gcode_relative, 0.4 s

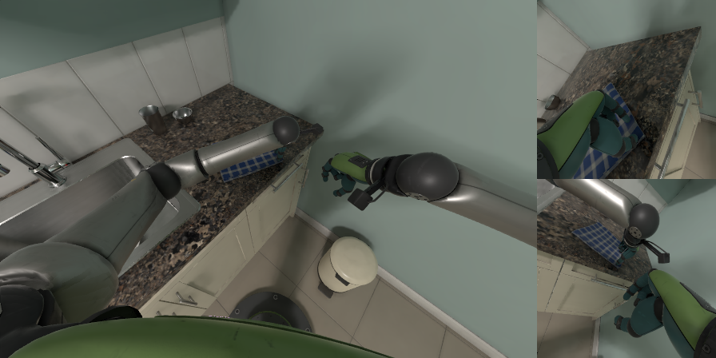R 432 -108 125, 12 9 -99, 79 59 14, 18, tips 15 23 125, 15 69 126, 6 43 75, -10 40 66, -21 39 59. L 618 56 24, 0 1 -100, -93 -36 -1, 13, tips 15 -27 124, 15 -66 126, 6 -43 74, -10 -40 66, -22 -39 59. Camera 123 11 533, 59 9 -80, 15 -99 0

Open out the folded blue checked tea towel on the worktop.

T2 G91 G1 X0.0 Y0.0 Z0.0 A0.0 B0.0 C0.0 S3.6
T2 M100 (thumb) 0.1 -3.4 0.0
T2 M100 (index) 1.3 6.8 0.2
